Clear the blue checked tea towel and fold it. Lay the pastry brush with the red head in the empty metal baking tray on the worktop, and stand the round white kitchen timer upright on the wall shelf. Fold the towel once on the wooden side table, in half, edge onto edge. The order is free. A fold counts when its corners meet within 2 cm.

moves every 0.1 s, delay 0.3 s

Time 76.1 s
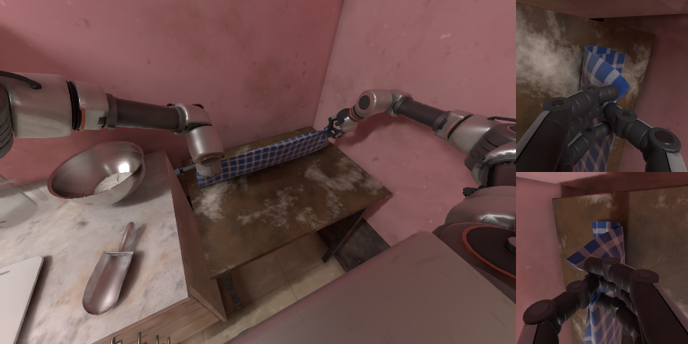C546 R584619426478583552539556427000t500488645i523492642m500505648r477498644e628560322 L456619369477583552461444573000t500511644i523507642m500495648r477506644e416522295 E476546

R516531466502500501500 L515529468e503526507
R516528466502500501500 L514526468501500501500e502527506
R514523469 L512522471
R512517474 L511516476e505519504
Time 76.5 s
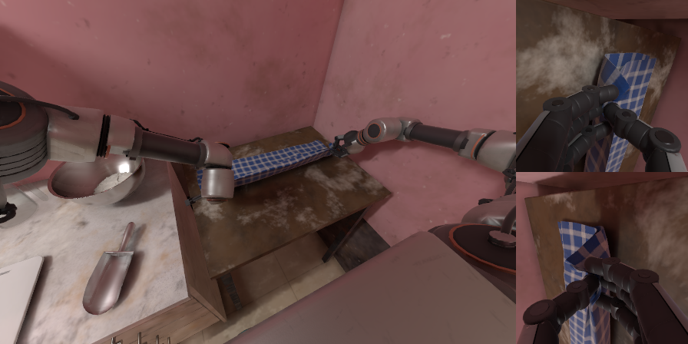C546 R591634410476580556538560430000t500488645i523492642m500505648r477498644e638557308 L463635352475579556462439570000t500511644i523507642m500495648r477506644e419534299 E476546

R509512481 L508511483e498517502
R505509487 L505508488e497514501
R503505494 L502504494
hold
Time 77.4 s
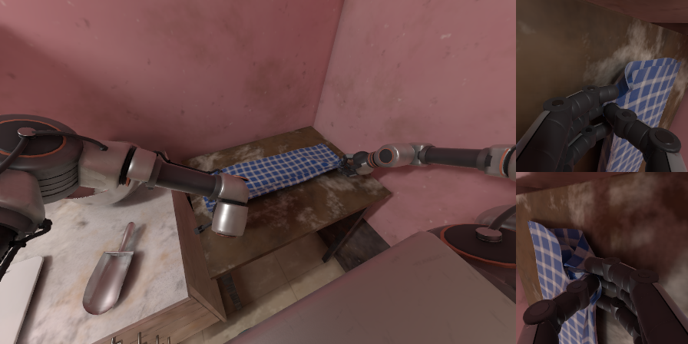C546 R597643397475579556538561431000t500488645i523492642m500506648r477498644e642553301 L469643340475579556463439570000t500511644i523507642m500495648r477506644e419544301 E476546

L502500494
L505500489
L505500490
L503500493
hold
L500501499
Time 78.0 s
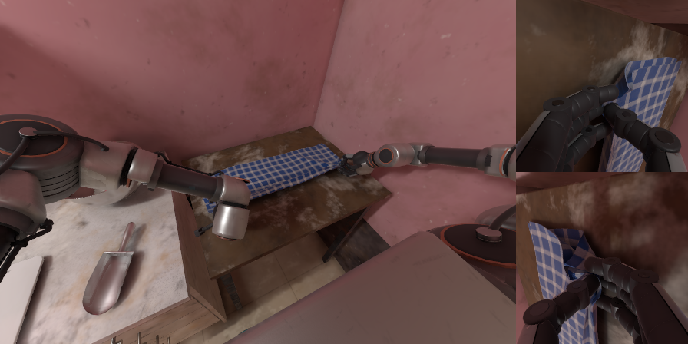C546 R597643397475579556538561431000t500488645i523492642m500506648r477498644e642554301 L470643338475579556463439570000t500511644i523507642m500495648r477506644e420544301 E476546

hold
hold
Rt500518491r500495498 Lm500514493
Rt500512494i500507502m500492496r500502500 Lt500491495i500494502m500508495r500497500
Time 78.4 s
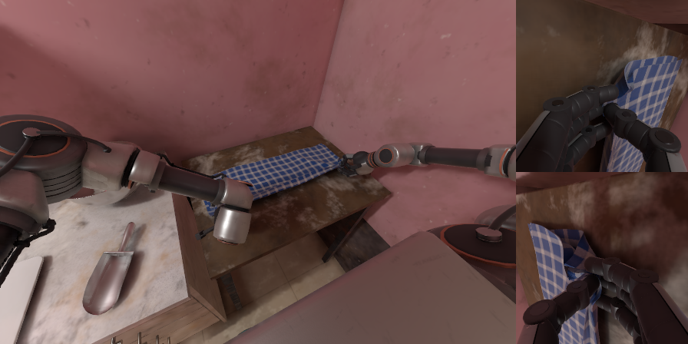C546 R597643397475579556538561431000t500488645i523492642m500506648r477498644e642554301 L471643336475579556463439570000t500511644i523507642m500495648r477506644e421545301 E476546

Rt500500498i500518503m500505498r500513501 Lt500502499i500482504m500495498r500484503
Rt500491500i500520503m500513499r500517501 Lt500510501i500480503m500486498r500481502
Rt500489501i500522503m500514500r500520502 Lt500512502i500481503m500486499r500480502
Rr500513501 Li500487502r500485501
Ri500508501m500505500 Li500492501m500495500r500492501
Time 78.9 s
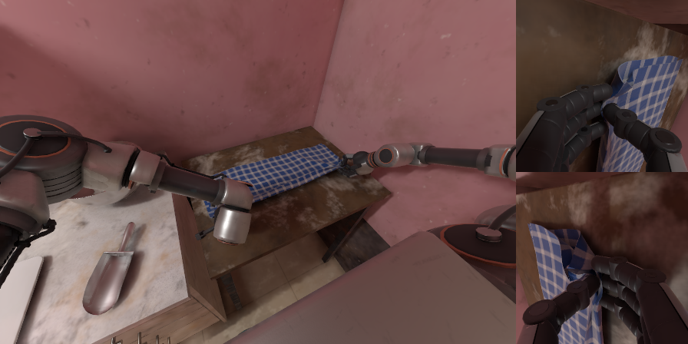C546 R597643397475579556538561431005t500487644i523506645m500510646r477508645e642553301 L471643336475579556463439570004t500512643i523494645m500490646r477494646e421545301 E476546

Rt500498500r500502500
Lt500501500
Li500498500
hold
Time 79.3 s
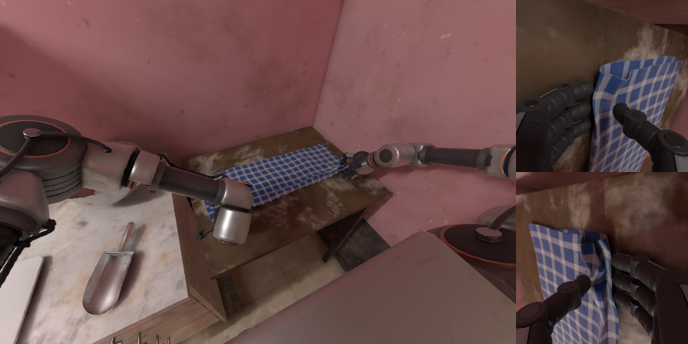C546 R597643397475579556538561431024t500479645i523519647m500520647r477520646e642553301 L471643336475579556463439570024t500522645i523481646m500480646r477481647e421544301 E476546

hold
hold
Li500498501
L500500499
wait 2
Li500497500
hold
R500499499t500497500i500503500m500503500r500503500 L500500499t500503500i500494500m500497500r500497500
R502497495t500491500i500509500m500508500r500508500 L502497495t500508500i500488500m500492500r500491500
R505493490t500486500i500514500m500513500r500513500 L505493490t500514500i500480500m500487500r500486500
R507488486t500483500i500517500m500517500r500517500 L507487485t500517500i500475499m500483500r500483500
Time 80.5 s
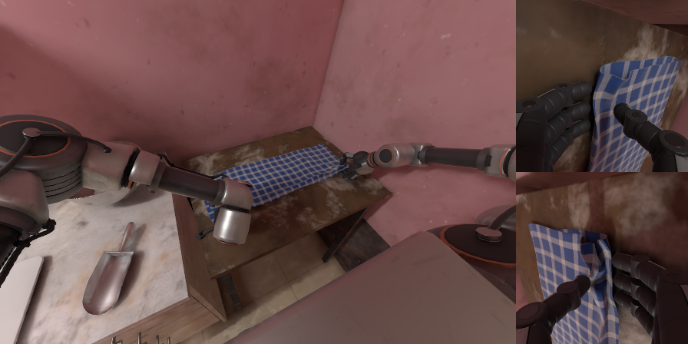C546 R597643397475579556538561431024t500478645i523520647m500520647r477520646e642553301 L470643336475579556463439570024t500522645i523480646m500480646r477481647e421544301 E476546

R507482486499500500500t500484500i500516500m500516500r500516500 L505481485t500517500i500474498m500484500r500484500
R505474494496500499500 L499473496496500499500i500490500
R502467505492501498500 L491467508491501497500i500501501e475474490
R498463518489502497500 L484464520489502496500t500503500i500506501e467473486
